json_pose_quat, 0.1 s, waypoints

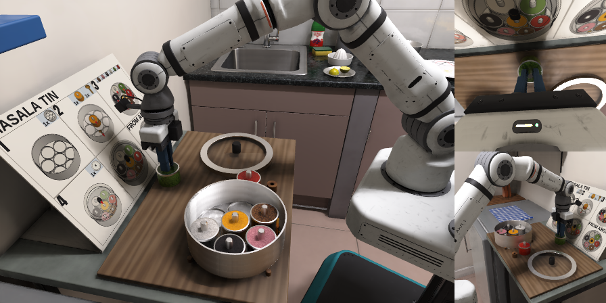R 547 421 66, 0 0 -100, 41 -91 0, 12. Camera 72 793 490, 51 -65 -56, -80 -60 -3
{"arm": {"position": [0.547, 0.421, 0.066], "rotation": [0.000, -0.977, -0.212, -0.001], "gripper": 0.012}}

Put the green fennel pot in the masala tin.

{"arm": {"position": [0.546, 0.421, 0.075], "rotation": [0.000, -0.978, -0.209, 0.000], "gripper": 0.007}}
